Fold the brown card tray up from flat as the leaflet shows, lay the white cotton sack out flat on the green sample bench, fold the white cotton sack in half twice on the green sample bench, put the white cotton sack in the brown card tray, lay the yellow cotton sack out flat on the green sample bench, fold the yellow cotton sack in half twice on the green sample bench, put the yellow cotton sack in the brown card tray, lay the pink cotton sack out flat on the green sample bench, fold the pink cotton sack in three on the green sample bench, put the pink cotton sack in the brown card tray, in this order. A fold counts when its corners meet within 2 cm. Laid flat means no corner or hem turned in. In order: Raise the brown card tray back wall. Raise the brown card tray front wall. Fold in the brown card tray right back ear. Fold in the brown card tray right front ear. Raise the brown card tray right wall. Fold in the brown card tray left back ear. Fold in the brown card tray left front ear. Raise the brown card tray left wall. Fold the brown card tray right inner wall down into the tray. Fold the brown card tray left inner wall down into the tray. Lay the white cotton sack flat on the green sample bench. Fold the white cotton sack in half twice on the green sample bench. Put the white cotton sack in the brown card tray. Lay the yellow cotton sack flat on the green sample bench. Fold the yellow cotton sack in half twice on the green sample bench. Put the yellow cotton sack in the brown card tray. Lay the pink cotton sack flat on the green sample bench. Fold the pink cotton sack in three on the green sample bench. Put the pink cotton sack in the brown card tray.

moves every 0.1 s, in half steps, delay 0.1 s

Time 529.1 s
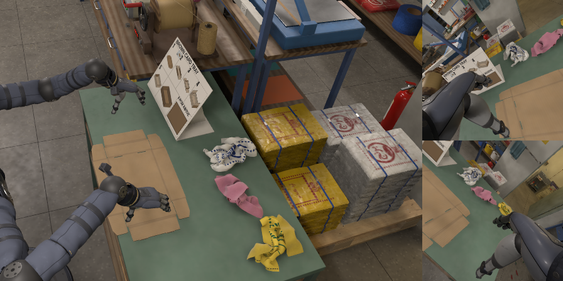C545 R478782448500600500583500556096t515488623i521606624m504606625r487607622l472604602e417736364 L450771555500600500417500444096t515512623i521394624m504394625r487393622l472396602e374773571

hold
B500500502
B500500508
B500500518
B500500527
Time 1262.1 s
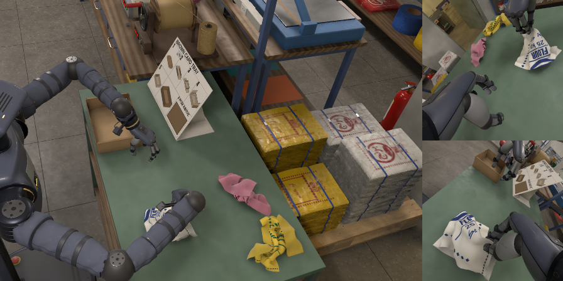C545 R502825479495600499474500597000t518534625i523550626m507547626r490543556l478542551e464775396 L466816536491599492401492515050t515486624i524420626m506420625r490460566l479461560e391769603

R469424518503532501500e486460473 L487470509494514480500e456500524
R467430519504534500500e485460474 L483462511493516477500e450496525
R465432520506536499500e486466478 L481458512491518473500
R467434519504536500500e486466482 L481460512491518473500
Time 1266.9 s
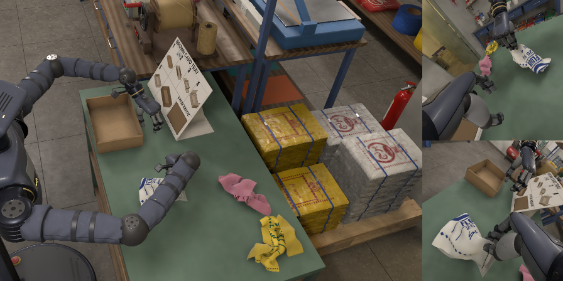C545 R496820515495600498464500593000t518534625i523550626m507547625r490543556l478542551e470775427 L470813573510598483416517552050t515486624i524420626m506420625r490460566l479461560e369777612

R528524479 L508504503500502500500
R520522469e499508485 L502500499
R516522465e501502479 L503500496502502499500
R518520464 L510504488501504497500
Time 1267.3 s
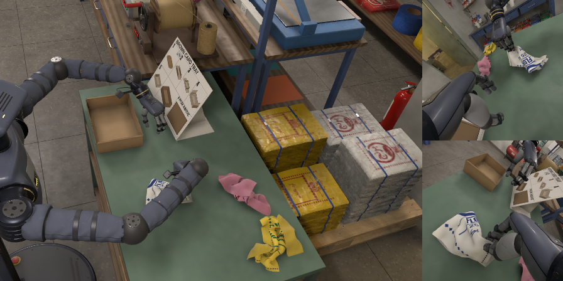C545 R502826512495600499464500593000t518534625i523550626m507547625r490543556l478542551e470778428 L472814574509598482418517554050t515486624i524420626m506420625r490460566l479461560e372778611

R518514464 L520508478499506498500
R518510460 L533510468497508499500e536500486
R517508458 L539516458499510498500
R517506458 L541516457499510498500
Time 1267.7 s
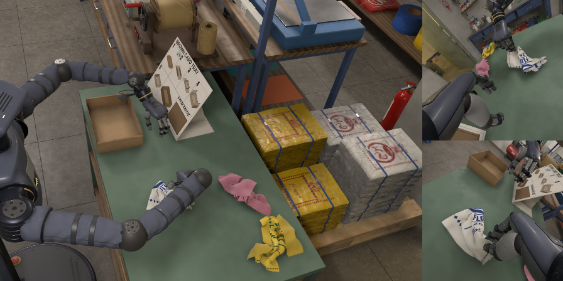C545 R506830504495600499464500593000t518534625i523550626m507547625r490543556l478542551e470779423 L477816569509598481421519558050t515486624i524420626m506420625r490460566l479461560e377779609

R515506459 L541516457499510498500
R515508459 L541516457499510498500
R516506461 L539516458499510498500
R512504467 L532514466499510498500
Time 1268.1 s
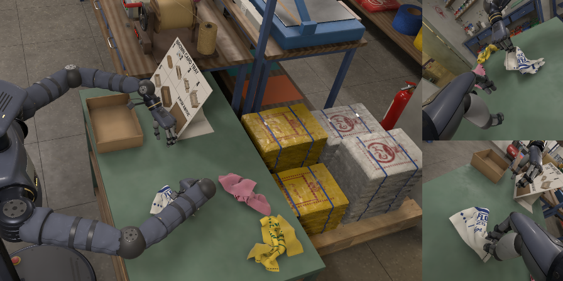C545 R509831495495600499464500593000t518534625i523550626m507547625r490543556l478542551e469781418 L486819560509598480426520564050t515486624i524420626m506420625r490460566l479461560e388782604

R508502476 L521510476499506498500
R503502487 L510504488499502498500
R501500497 L504500498
hold
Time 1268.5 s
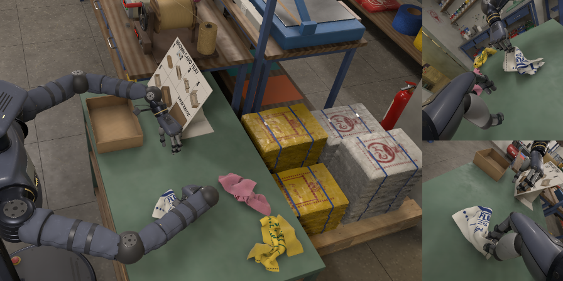C545 R512832489495600499464500593000t518534625i523550626m507547625r490543556l478542551e469781415 L491822554509597479429521567050t515486624i524420626m506420625r490460566l479461560e394784600

hold
hold
R498500501492500497500
R497500504484500495500
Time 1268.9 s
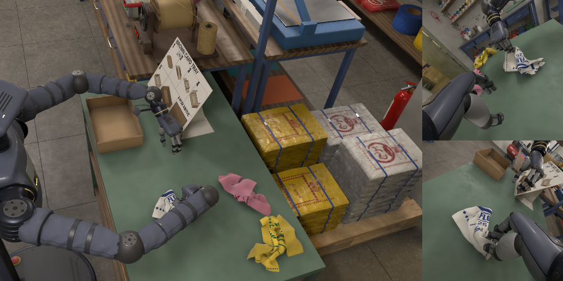C545 R512832489495600498464500593000t518534625i523550626m507547625r490543556l478542551e469781415 L491822554509597479429521567050t515486624i524420626m506420625r490460566l479461560e395784599

R496500506475500490500
R496502509471500488500
R496504513479500490500e506478529
R493510517488500495500e503488523 Le498496501
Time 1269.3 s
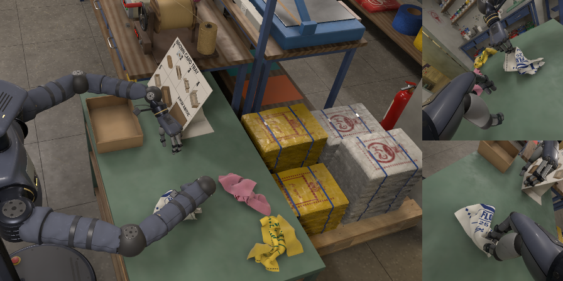C545 R511832490501598482465517592000t518534625i523550626m507547625r490543556l478542551e470777420 L491822554509597479429521567050t515486624i524420626m506420625r490460566l479461560e395784599

R492516520e499502516
R491520522500500500500e501508515
R491522522503500501500
R493518522505500502500
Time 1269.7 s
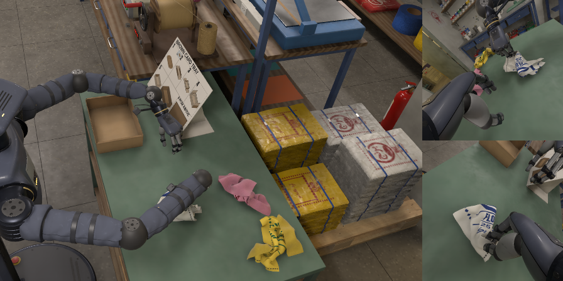C545 R510835494503597477465523591000t518534625i523550626m507547625r490543556l478542551e470777424 L491821554509597479429521567050t515486624i524420626m506420625r490460566l479461560e395783600

R494520519509500504500
R493526513512500505500
R496528509514500506500
R496530506516500505500
